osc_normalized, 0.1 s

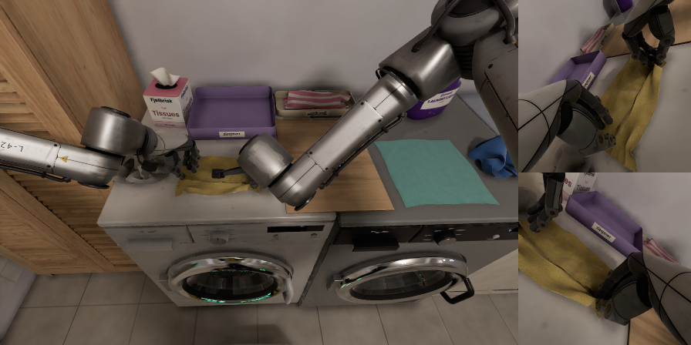R 547 13 28, 0 1 -100, 100 2 0, 0, tips 18 46 132, 25 60 134, 6 59 134, -11 56 132. L 572 193 49, 2 -1 -100, -79 61 -2, 15, tips 16 -35 134, 24 -66 135, 6 -67 135, -11 -67 131. Base. Head 0 49. Camera 134 2 547, 66 0 -75, 0 -100 0

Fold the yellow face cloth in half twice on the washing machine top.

[0.000, 0.000, 0.000, 0.000, 0.000, 0.000, 1.00, 0.000, 0.000, 0.000, 0.000, 0.000, 0.000, 0.000, 0.000, 0.000, 0.000, 0.000, 0.000, -0.005, 0.000, -0.004, -0.005, -0.002, -0.104, 0.63, 0.005, -0.007, -0.001, 0.000, 0.000, 0.000, 0.000, 0.011, -0.004, 0.000, 0.000, 0.000, 0.000, 0.000, 0.000, 0.000, 0.000]
